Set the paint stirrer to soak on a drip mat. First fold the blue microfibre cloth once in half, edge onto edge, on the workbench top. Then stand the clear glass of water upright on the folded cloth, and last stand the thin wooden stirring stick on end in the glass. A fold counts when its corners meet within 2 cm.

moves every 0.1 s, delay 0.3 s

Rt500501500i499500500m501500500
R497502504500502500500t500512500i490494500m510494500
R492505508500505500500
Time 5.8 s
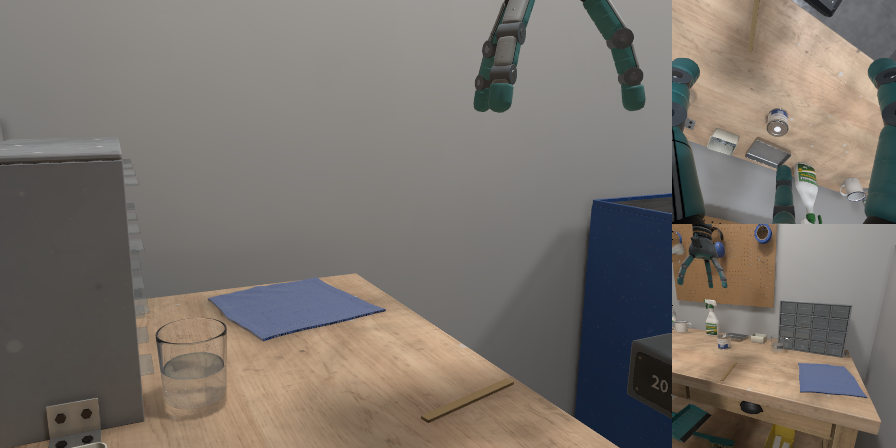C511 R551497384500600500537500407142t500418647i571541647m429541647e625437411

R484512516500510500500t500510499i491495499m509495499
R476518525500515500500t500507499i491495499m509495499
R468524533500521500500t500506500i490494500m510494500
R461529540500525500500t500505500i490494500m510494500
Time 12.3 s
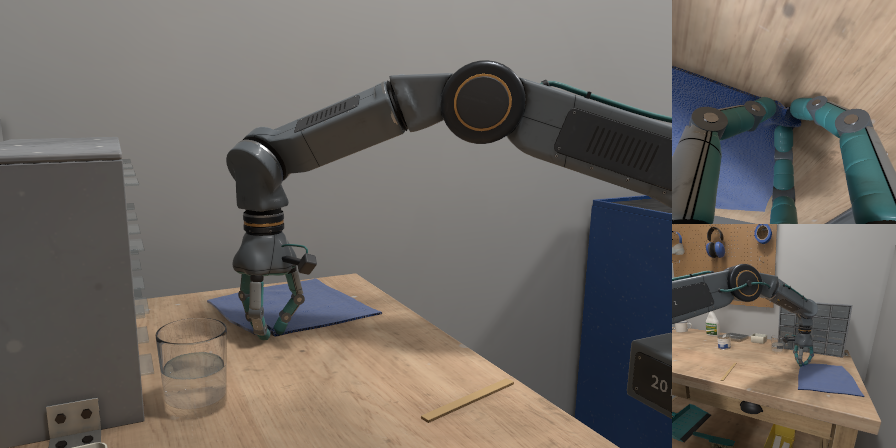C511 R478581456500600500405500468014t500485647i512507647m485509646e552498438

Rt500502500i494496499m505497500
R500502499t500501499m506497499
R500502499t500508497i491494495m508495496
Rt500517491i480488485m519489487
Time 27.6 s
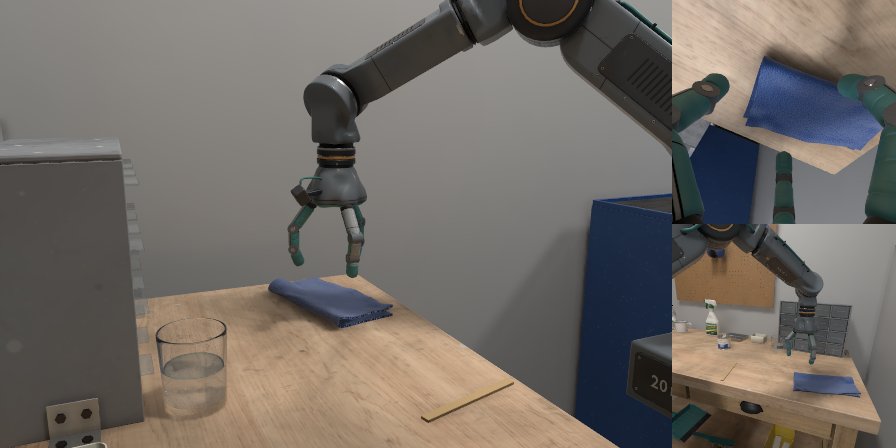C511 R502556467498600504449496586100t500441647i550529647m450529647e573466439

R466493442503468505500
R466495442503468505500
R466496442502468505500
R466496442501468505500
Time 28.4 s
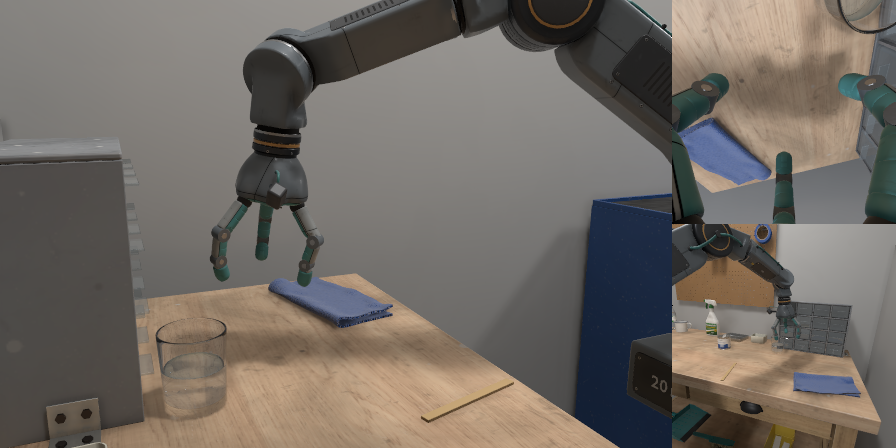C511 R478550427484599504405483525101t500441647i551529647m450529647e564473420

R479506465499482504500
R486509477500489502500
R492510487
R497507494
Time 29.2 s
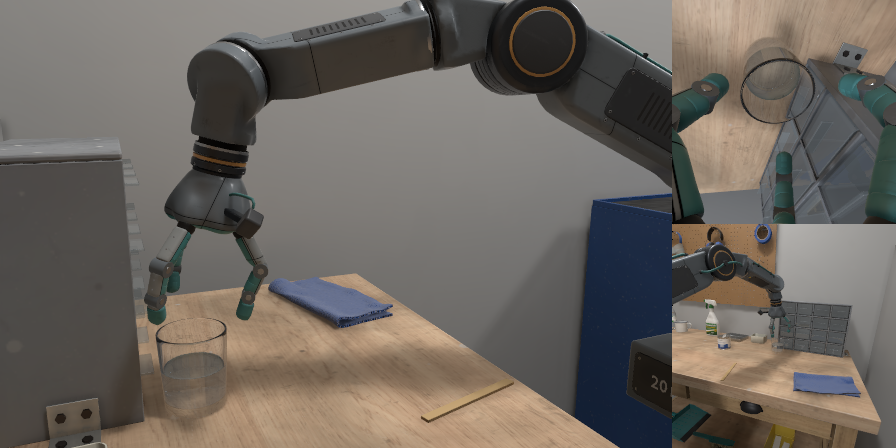C511 R464553405477597497404476486101t500441647i551529647m450529647e557484412

hold
hold
R501498501
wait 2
R501504501
R501511501
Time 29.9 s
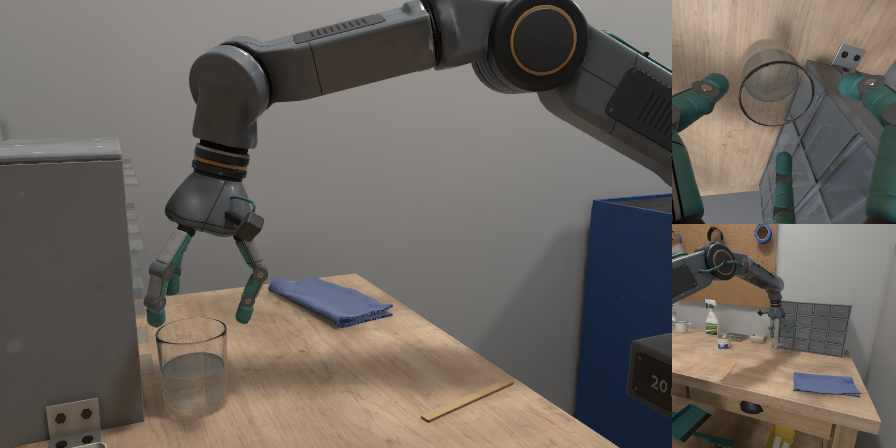C511 R464553405476597496404476487101t500441647i551529647m450529647e557483412

R501521500
R501527500
R501529500
R501527500
R501521500
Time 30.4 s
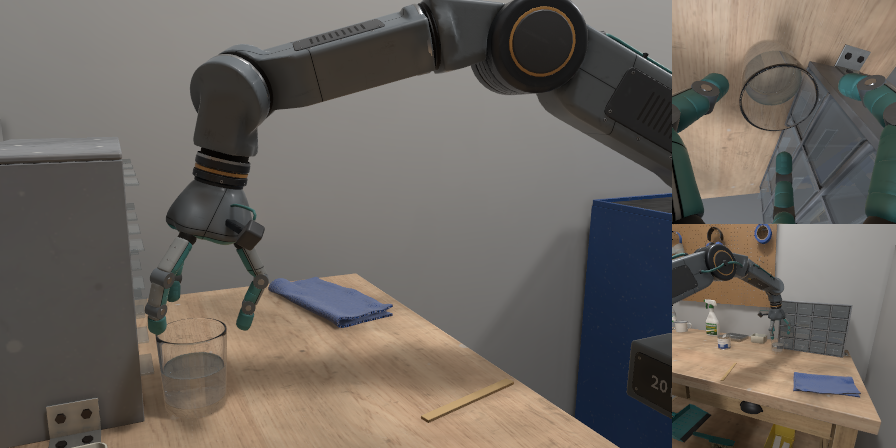C511 R464558405476597496404476487101t500441647i551529647m450529647e556484412

R501515500
R501507500
hold
hold
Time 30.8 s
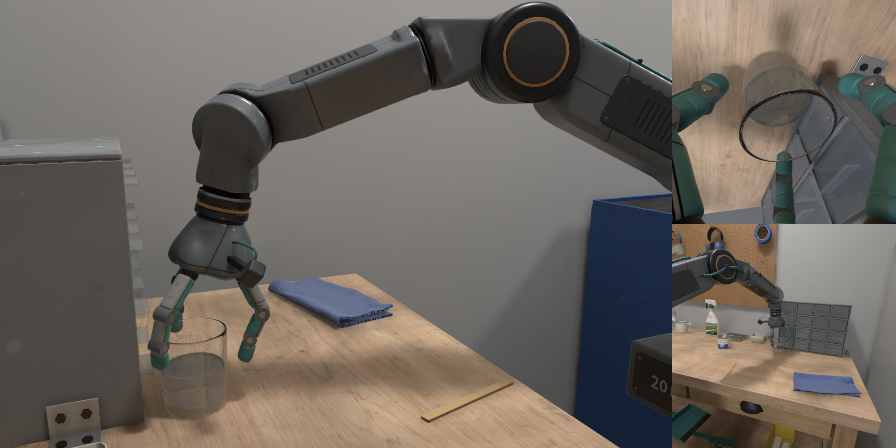C511 R464567405476597496404476487101t500441647i551529647m450529647e555486412

Rt500508500i495497500m505497500
Rt500514500i490494500m510494500
Rt500512500i490494500m510494500
Ri490494500m510494500
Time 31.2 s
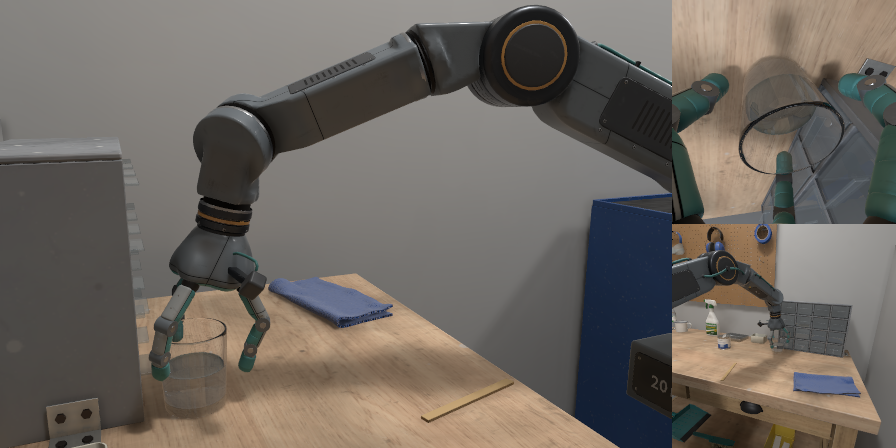C511 R464568405476597496404476487100t500441647i551529647m450529647e555487412

Rt500505500i491495500m509495500
Rt500504499i494497499m507496499
Rt500512498i484491496m517490496
Rt500520494i473485490m529484490
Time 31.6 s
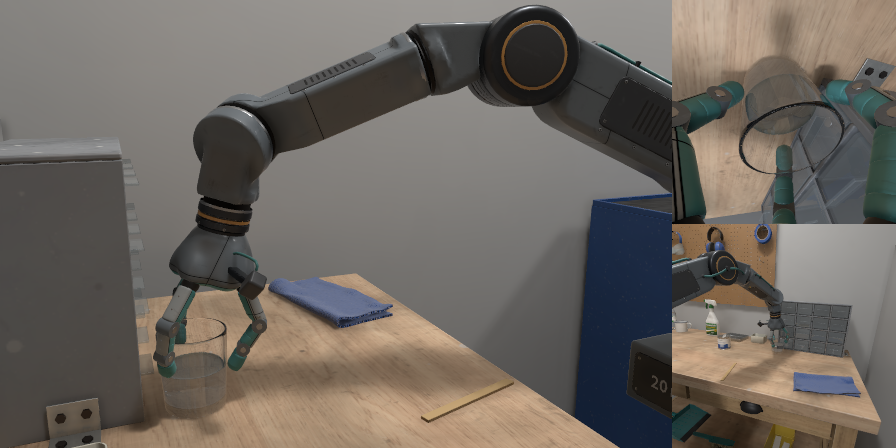C511 R464568405476597496404476487076t500455647i540523647m460523647e555487412

Rt500522494i470484489m531483489
Ri471484490
hold
hold
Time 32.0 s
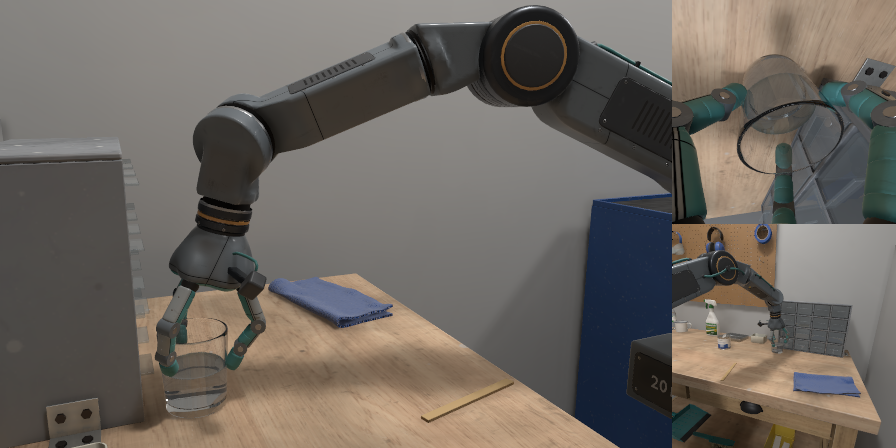C511 R464568405476597496404476487071t500458646i538521646m461522646e555487412

R504491502
R507482504
R514469512
R520462521
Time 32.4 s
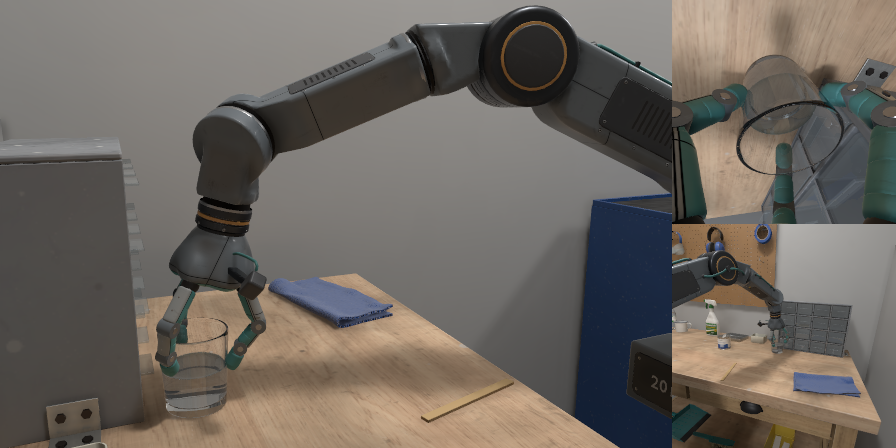C511 R464568405476597496404476487070t500458646i538521646m462522646e555487412

R524465535
R525475547
R525486555
R525493559
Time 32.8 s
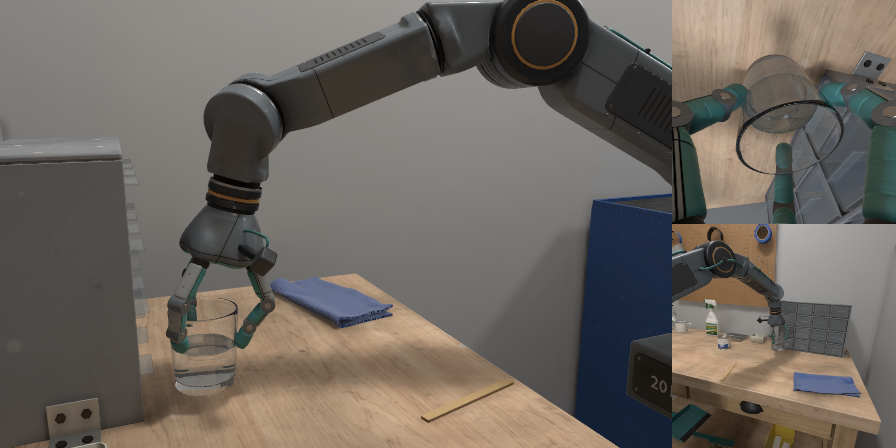C511 R469559410476597496404475487070t500458646i538521646m462522646e561477415

R524496559
R524498559
R524498559
R524498560
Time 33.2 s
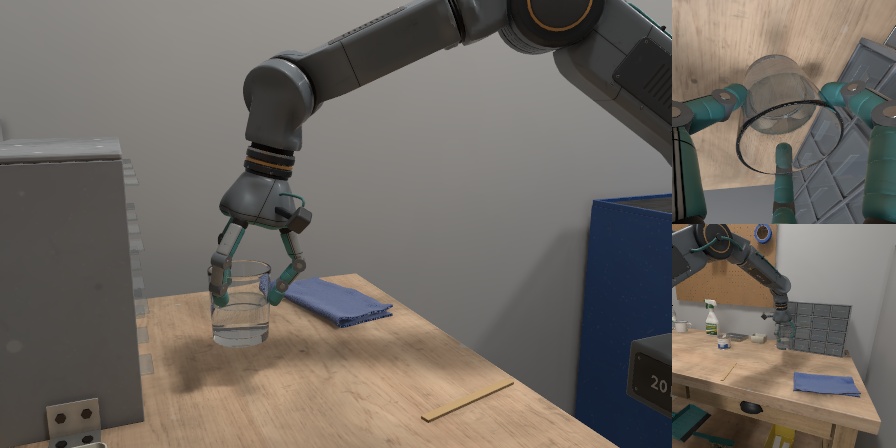C511 R477555428476597496404475487070t500458646i538521646m462522646e568469425

R524498560
R523498560
R523498559
R523498559
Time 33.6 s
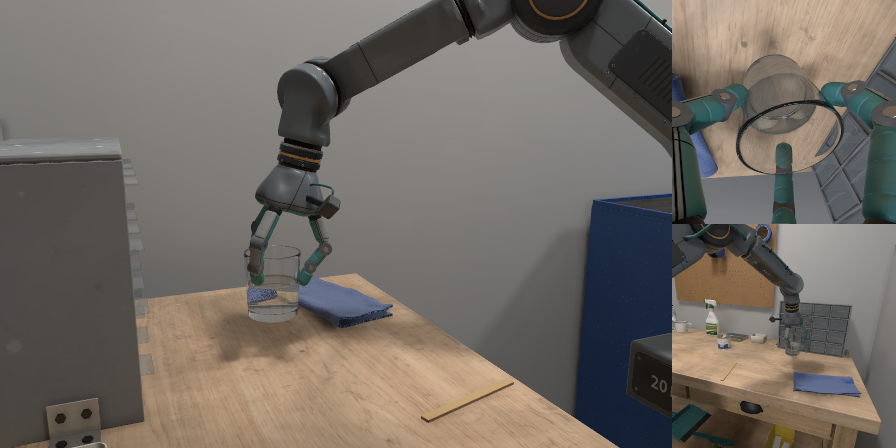C511 R485555449476597496404475487070t500458646i538521646m462522646e572466435

R524498559
R524498559
R523499559
R522501556
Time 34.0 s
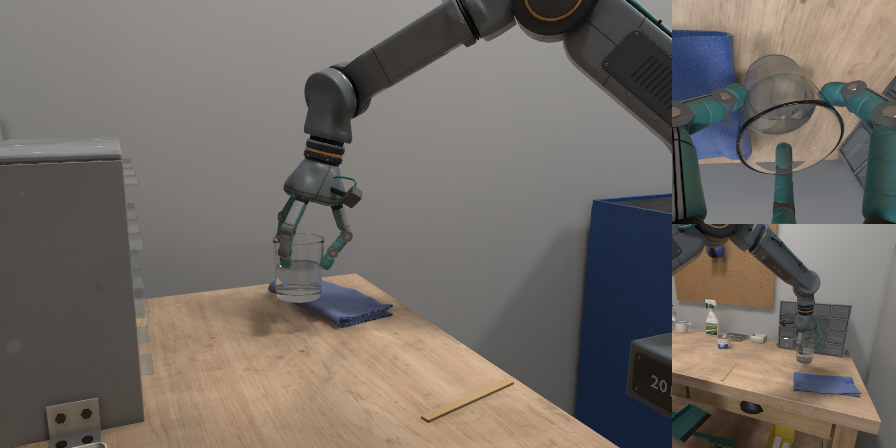C511 R492555469476597496404475487070t500458646i538521646m462522646e576466445

R517512543
R512522528
R506526512
R503522505
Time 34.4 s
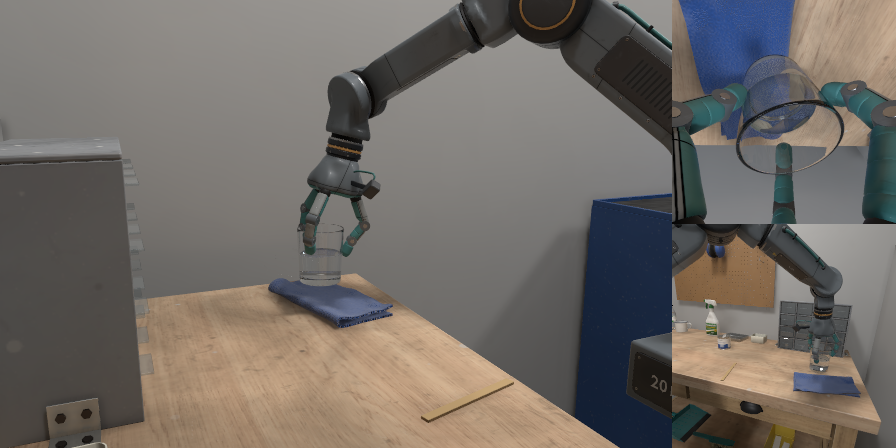C511 R500556489476597496404475487070t500458646i538521646m462522646e579468455

R501516500i471486490
R501511499
R501506499
hold
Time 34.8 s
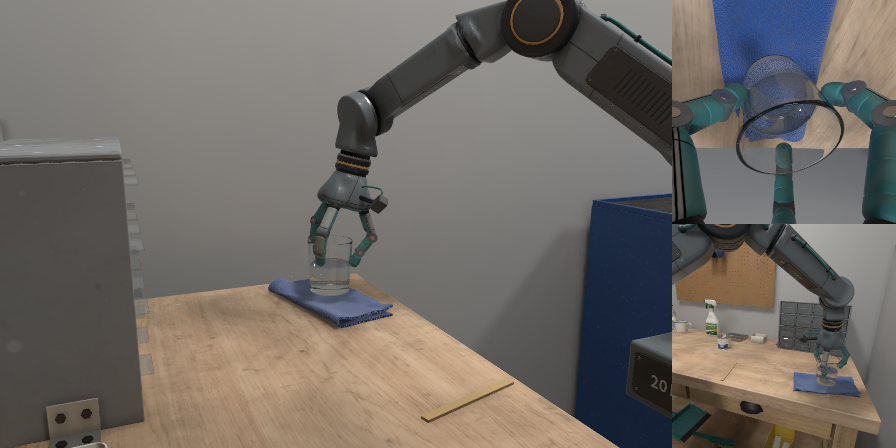C511 R502564495476597496404476487070t500458646i538521646m462522646e577471458

hold
R500501499t500518495i476487492m525486492
Rt500513498i479489496m522488495
Rt500494504i498500503m503499503
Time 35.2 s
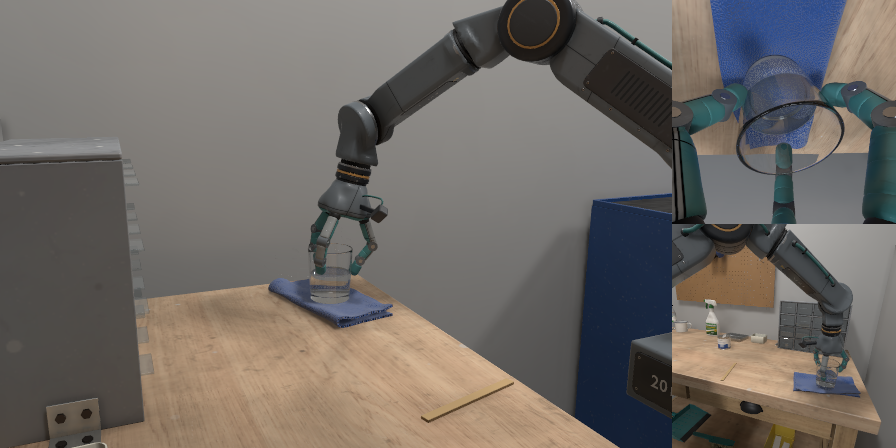C511 R502567495476597496404475487070t500458646i537522646m462522646e577472458

Rt500476504i518511504m485509504
Rt500463500i527516501m470518500
Ri530517497m471516497
Rm482510496
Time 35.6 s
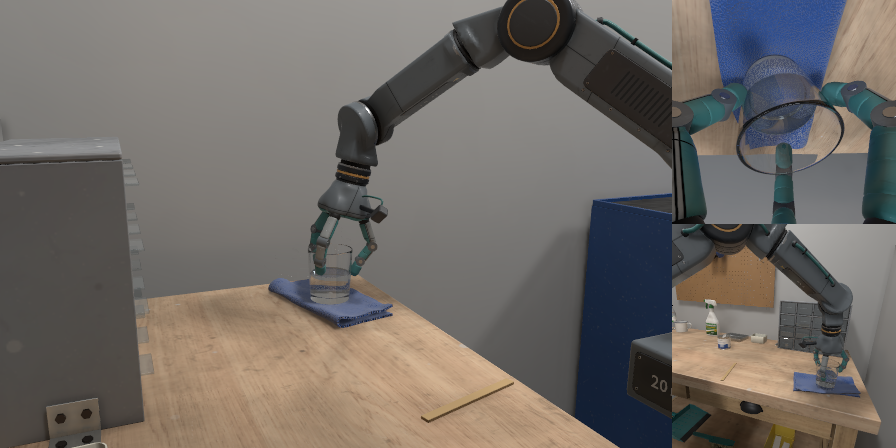C511 R502567495476597496404475487075t500454649i539522648m461523648e577472458

Rt500495498
Rt500497499m497502499
hold
R501498500t500505500i495497500m505497500
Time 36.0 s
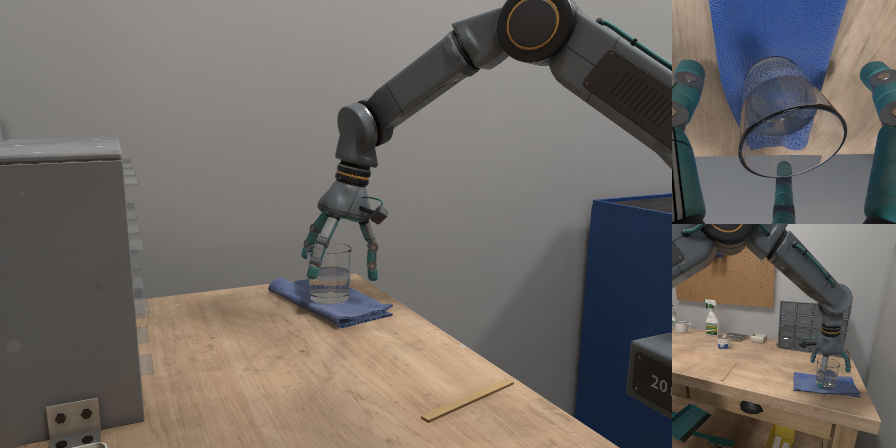C511 R502567495476597496404476487142t500420648i569540647m431540647e577472459

R501491500t500513500i490494500m510494500
R501482499i490494500m510495500
R502468495500501499500t500509499i491495499m509495499
R504458488501503499500t500506500i491494500m509495500
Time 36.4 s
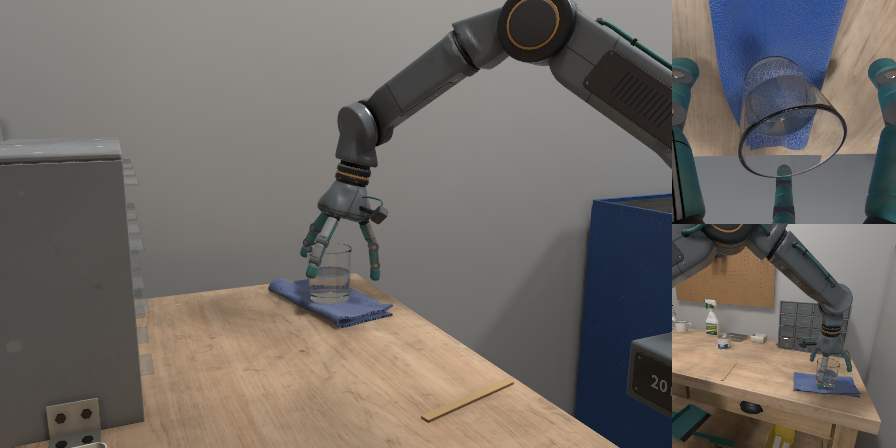C511 R502567495476597496404476487140t500422647i567539647m433539647e577472458

R508456474501506497500t500505500i490494500m510494500
R512464459501508496500t500506500i489494500m510494500
R516478447500509495500t500507500i490494500m510494500
R517491440500509496500t500508500i490494500m510494500
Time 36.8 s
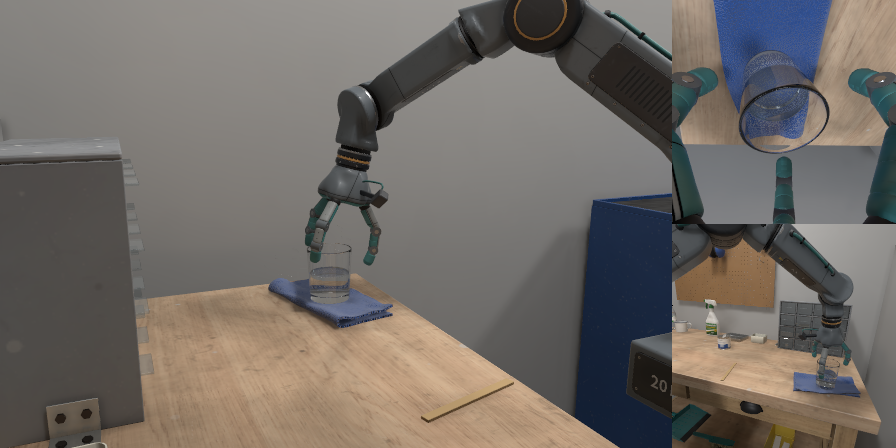C511 R503556492476597497404476489112t500434647i555531647m445532647e581466454

R518499438499509496500t500508500i490494497m510494498
R519502437499509496500t500508500i490494494m510494494
R519502437499509495500t500509500i490494490m510494490
R519502437500509495500t500509500i489494489m511494488
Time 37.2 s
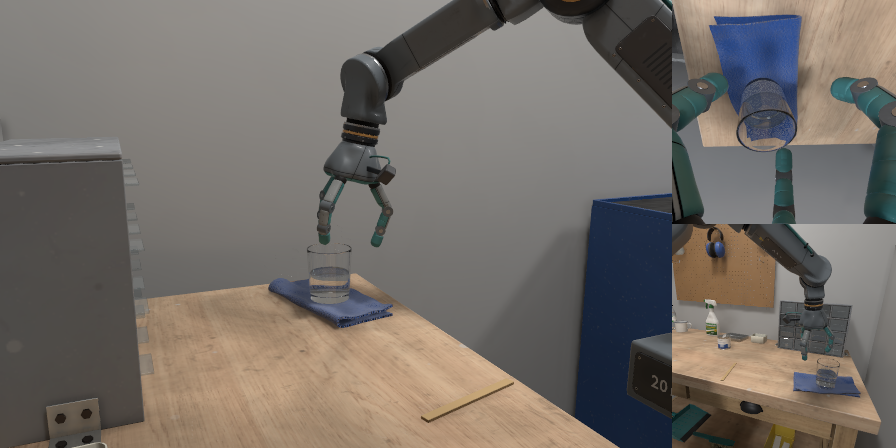C511 R508549475481598500402481499087t500443647i542524647m458524647e586456442

R519503437499510495500t500512494i491495492m509495492
R519505437499510495500t500512490i497498496m503498496
R519509438499509495500t500512487i498499499m502499499
R518512439499509496500t500510492
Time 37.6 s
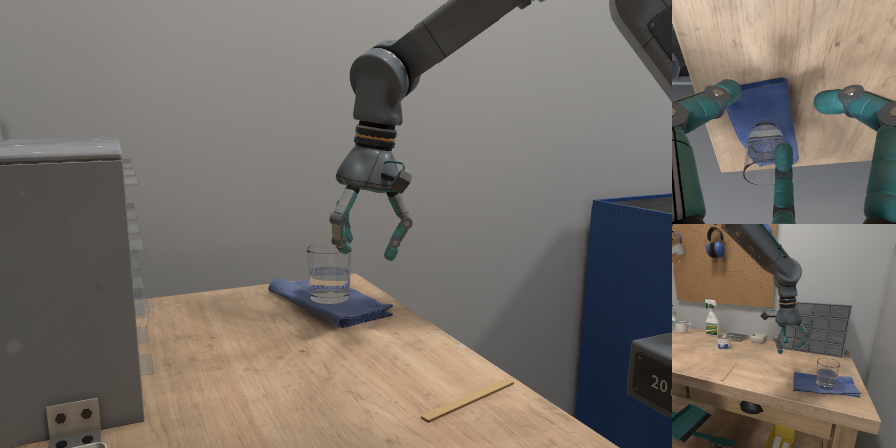C511 R514550453486599502401486510057t500454647i528516635m472516635e590451431

R518516440498509496500t500506500i493496497m507496497
R518519440498509496500t500495505i499500500m501499500
R517522441498509496500t500498500
R517523442498509496500t500502496
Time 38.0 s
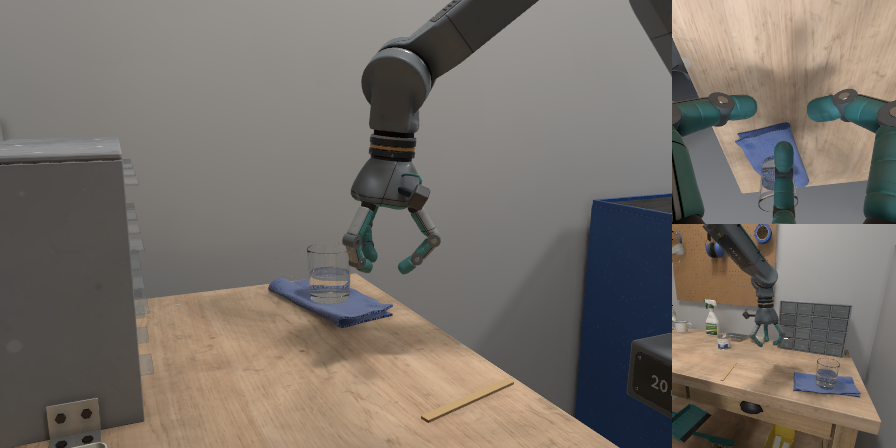C511 R521554432491600502403491521042t500470634i525514633m475514633e592448422

R517524444498510496500t500505495m499501500
R516525447498509496500i495497498m505498498
R513529458498507497500i501500500m500501500
R509531471499504498500i501500500m499501500
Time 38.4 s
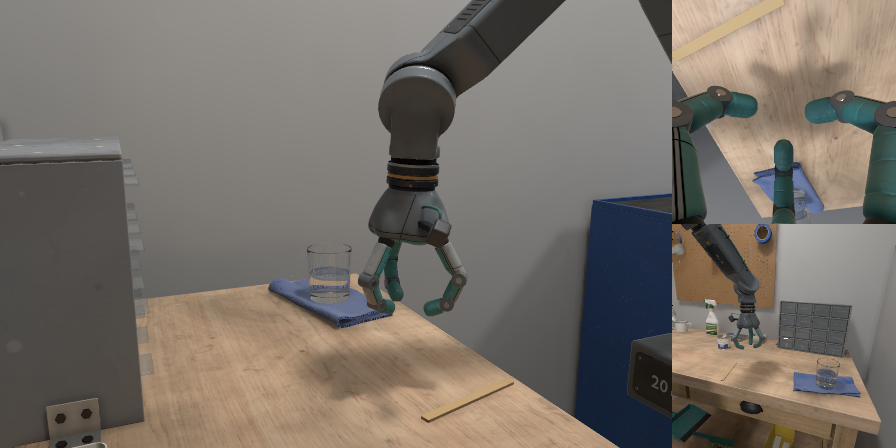C511 R527561411496600501405496532041t500470634i524514633m476513633e590450413

R505528485499502499500
R502521494
R501512499
hold
